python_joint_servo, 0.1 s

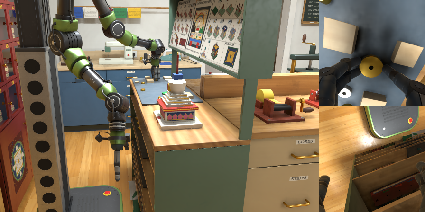R joints 45 -17 75 -32 -45 -103, 229 -387 745, 8 20 -98, 19 96 21, 126, tips 0 -88 137, 12 87 138, -12 87 138. L joints 29 22 56 -41 -68 -96, 509 529 887, 0 0 -100, -17 99 0, 39, tips 0 28 145, 12 -28 146, -12 -28 146. Torso joints 816. Base. Camera 202 -1360 1277, 17 94 -30, 98 -18 1
right.servo_j([0.785, -0.289, 1.314, -0.551, -0.791, -1.792])
right.gripper.move(0.126)
right.move_thumb(0.000, -0.088, 0.137)
right.move_index(0.012, 0.087, 0.138)
right.move_middle(-0.012, 0.087, 0.138)
left.servo_j([0.498, 0.377, 0.970, -0.713, -1.186, -1.674])
left.gripper.move(0.039)
left.move_thumb(0.000, 0.028, 0.145)
left.move_index(0.012, -0.028, 0.146)
left.move_middle(-0.012, -0.028, 0.146)
torso.move(0.816)
base.move(0.000, 0.000, 0.000)

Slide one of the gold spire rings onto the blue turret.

right.servo_j([0.785, -0.290, 1.314, -0.552, -0.791, -1.791])
left.servo_j([0.487, 0.343, 1.089, -0.698, -1.256, -1.722])
left.gripper.move(0.024)
left.move_thumb(0.000, 0.021, 0.143)
left.move_index(0.012, -0.022, 0.145)
left.move_middle(-0.012, -0.021, 0.145)
